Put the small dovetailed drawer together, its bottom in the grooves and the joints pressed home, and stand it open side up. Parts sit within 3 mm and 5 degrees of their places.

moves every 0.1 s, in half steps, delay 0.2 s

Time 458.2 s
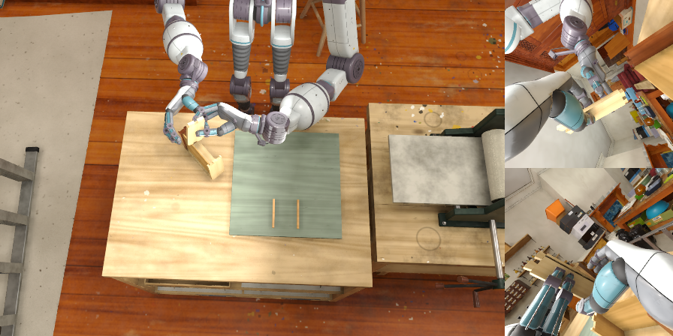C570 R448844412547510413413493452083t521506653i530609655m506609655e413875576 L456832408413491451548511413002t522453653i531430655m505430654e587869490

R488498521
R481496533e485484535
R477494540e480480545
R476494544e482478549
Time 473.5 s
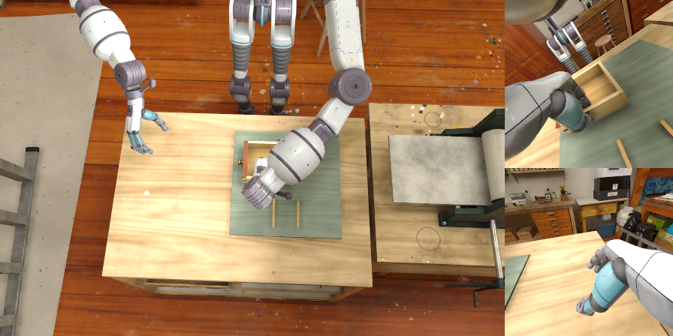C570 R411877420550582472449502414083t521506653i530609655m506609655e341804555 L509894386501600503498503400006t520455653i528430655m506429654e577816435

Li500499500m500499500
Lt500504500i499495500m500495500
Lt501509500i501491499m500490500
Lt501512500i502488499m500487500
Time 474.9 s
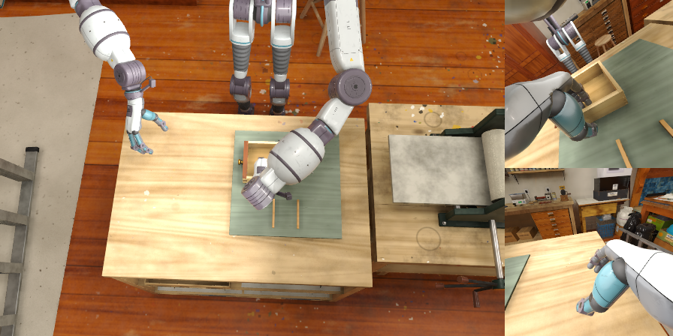C570 R411877420550582472449502414083t521506653i530609655m506609655e341804555 L509895386501600503498503400044t521474653i529410654m506409654e577816435

L500460500e513466487
L500452500e515460485
L500446500e517452483
L500452500e517454485
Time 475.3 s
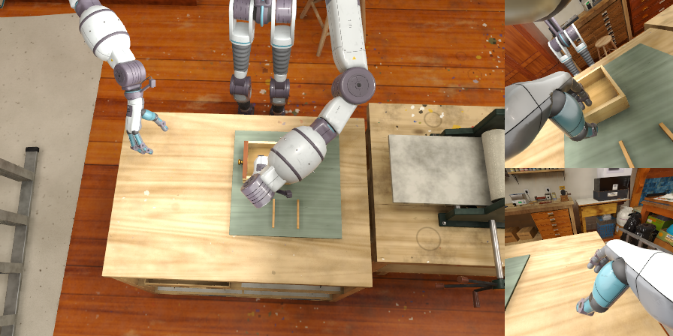C570 R411877420550582472449502414083t521506653i530609655m506609655e341804555 L509887386501600502498502400044t521474653i529410654m506409654e580810433

L502460500500498502500e517468491
L505468510500490504500e534488503
L512462521499480510500e563496513
L519460532499474514500e584500525
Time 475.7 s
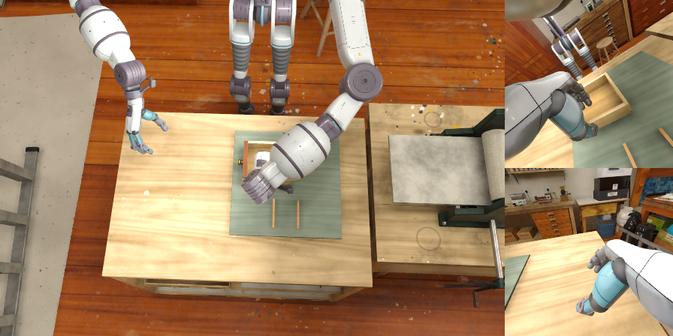C570 R411877420550582472449502414083t521506653i530609655m506609655e341804555 L509878387500600502501502400044t521474653i529410654m506409654e585803431

R502498500 L525464542501468514500e596506534
L526472548505466514500e595512540
L526480550507466515500e591514546
L521480540507472513500e575510540
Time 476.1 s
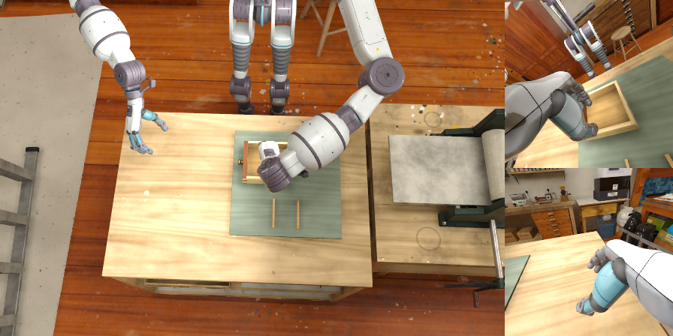C570 R411877420550582472449502414083t521506653i530609655m506609655e341804555 L514871395491600500522502402044t522474653i529410654m506409654e603804437

L516484529507480511500e550506530
L509496519507490507500
hold
hold
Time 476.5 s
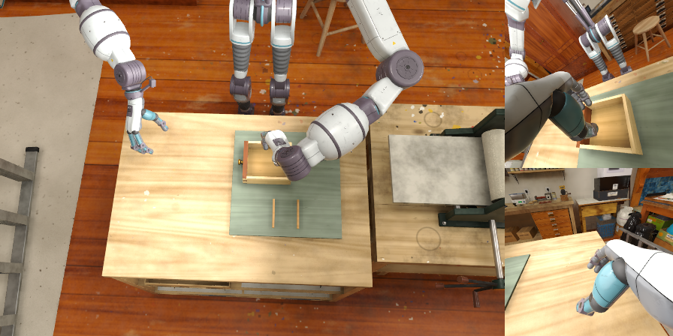C570 R411877420550582472449502414083t521506653i530609655m506609655e341804555 L517867402484599503536508407044t522474653i529410654m506409654e615805443

L500502500500500500500
hold
hold
hold
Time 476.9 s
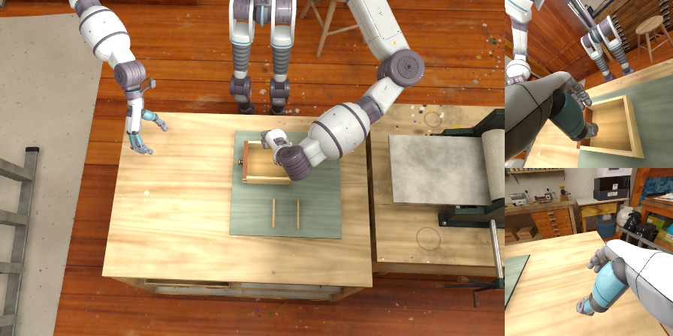C570 R411877420550582472449502414083t521506653i530609655m506609655e341804555 L517867402484599503536509407044t522474653i529410654m506409654e615805444

hold
hold
hold
hold
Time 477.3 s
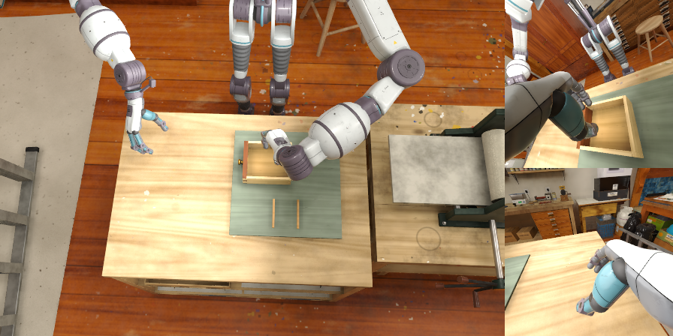C570 R411877420550582472449502414083t521506653i530609655m506609655e341804555 L517867402484599503536509407044t522474653i529410654m506409654e615806444

hold
hold
hold
hold
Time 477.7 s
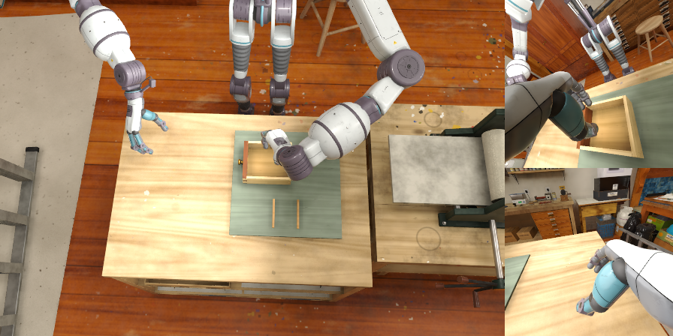C570 R411877420550582472449502414083t521506653i530609655m506609655e341804555 L517867402484599503536509407044t522474653i529410654m506409654e615806444

done
